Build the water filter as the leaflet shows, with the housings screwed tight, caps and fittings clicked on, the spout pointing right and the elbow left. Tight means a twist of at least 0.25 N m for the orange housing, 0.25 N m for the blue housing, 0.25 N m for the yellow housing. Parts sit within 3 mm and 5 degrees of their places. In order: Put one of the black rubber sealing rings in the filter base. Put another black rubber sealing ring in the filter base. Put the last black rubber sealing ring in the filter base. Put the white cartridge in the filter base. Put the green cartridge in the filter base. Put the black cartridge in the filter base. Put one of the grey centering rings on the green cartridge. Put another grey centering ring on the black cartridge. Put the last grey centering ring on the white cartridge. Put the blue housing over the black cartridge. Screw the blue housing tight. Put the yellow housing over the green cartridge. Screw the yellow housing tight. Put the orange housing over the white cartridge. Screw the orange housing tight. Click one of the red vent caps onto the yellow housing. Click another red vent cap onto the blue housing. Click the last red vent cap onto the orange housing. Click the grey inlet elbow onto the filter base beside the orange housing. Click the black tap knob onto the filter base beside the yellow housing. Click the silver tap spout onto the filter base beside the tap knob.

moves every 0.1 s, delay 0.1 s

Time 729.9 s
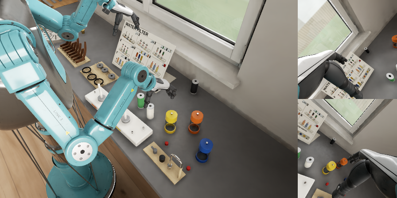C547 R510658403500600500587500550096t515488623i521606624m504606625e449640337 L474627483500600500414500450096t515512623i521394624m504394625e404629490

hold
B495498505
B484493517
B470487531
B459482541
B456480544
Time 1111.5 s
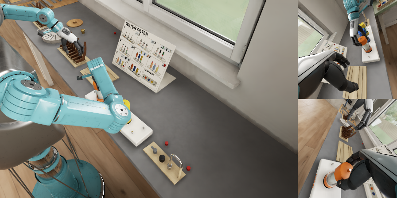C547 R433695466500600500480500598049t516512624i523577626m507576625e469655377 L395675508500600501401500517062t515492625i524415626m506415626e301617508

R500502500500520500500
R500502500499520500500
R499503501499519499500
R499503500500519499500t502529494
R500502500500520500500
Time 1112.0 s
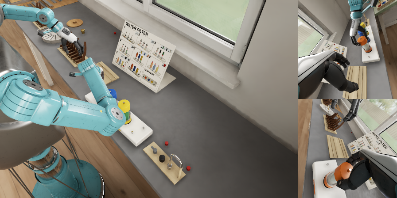C547 R433695466499600500512500599049t516512624i523576626m507576625e464661378 L395675508500600501401500517062t515492625i524415626m506415626e301617508

R500502500499520500500
R500502500499520500500
R500503500499519500500
R500503500499519500500
R500502500499520499500
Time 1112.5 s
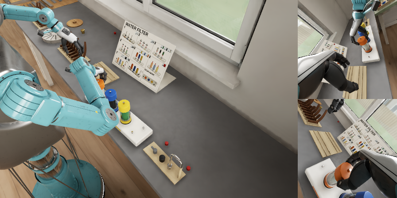C547 R434695466499600500549500587049t515512624i523576626m507576625e456665381 L395675508500600501401500517062t515492625i524415626m506415626e301617508

R500502500499520499500
R500503500500520500500
R500503500500519500500
R500502500499519500500
R500502500499520500500
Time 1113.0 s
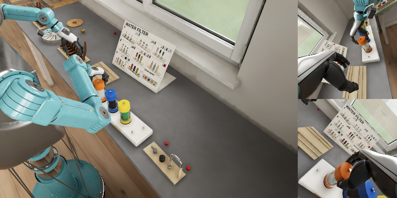C547 R434696465499600501576500565049t515512624i523576626m507577625e447668386 L395675508500600501401500517062t515492625i524415626m506415626e301617508

R500502500499520500500
R500502500499520500500
R500502500499520500500
R500502500499519500500
R500502500499518500500
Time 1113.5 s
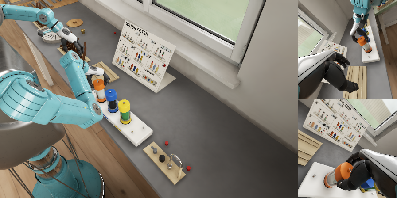C547 R434696465499600500594501534049t515512624i523576626m507576625e438668392 L395675508500600501401500517062t515492625i524415626m506415626e301617508

R500503500499512500500
hold
hold
hold
R500500500500500500500
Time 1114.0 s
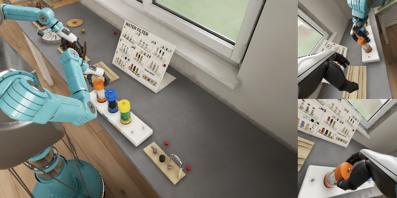C547 R434696465500600500598500517049t515512624i523576626m507577625e433669395 L395675508500600501401500517062t515492625i524415626m506415626e301617508

Re500500500
hold
hold
R500501501t502517498i499492499m500492498e491504499
R499502500t500503500i500499500m500499500e483507498
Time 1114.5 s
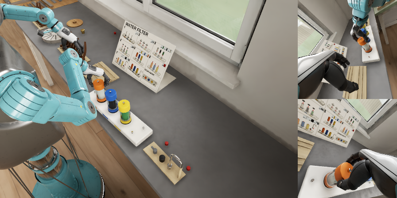C547 R434696465500600500598500517049t515512624i523576626m507577625e433669395 L395675508500600501401500517062t515492625i524415626m506415626e301616508

R499501500499500500500t500499500i500501500m500501500
Rt500499500i500501500m500501500
R499501500t500498500i500502500m500501500e495501499
Rt500498500i500502500m500502500
R499500500t500494500i500509500m500508500
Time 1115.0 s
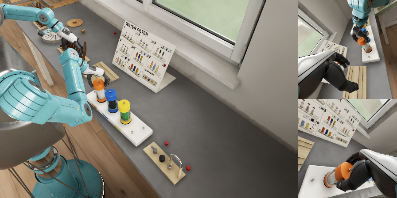C547 R434696465500600499598500517055t515509624i523579626m507579625e428670394 L395675508500600501401500517062t515492625i524415626m506415626e301617508

Rt500491500i500513500m500515500
hold
Rm500506500
Rt500499500
R500500500500497500500
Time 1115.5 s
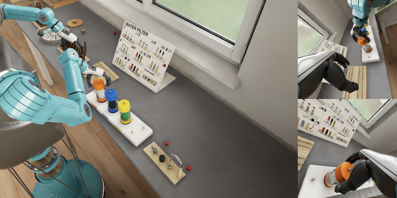C547 R434696465500600499598500517077t515501624i524592626m507594626e427670394 L395675508500600501401500517062t515492625i524415626m506415626e301617508

R500500500500491500500e514500496
R500500500500484500500e528498493
R500499500500477500500e540493490
R500500499500472500500e542492487
R500500499500471500500
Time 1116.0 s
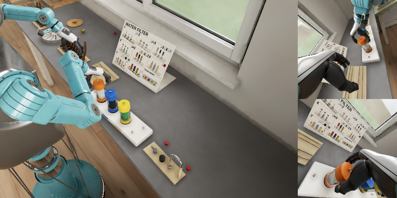C547 R433695465501600499590500543077t515501624i524593626m507593626e438669391 L395675508500600501401500517062t515492625i524415626m506415626e301617508

R500500500500471501500
R500499500500471501500
R500500500500471501500e526493484
R500500500500471501500
R500500500500471500500e519494485
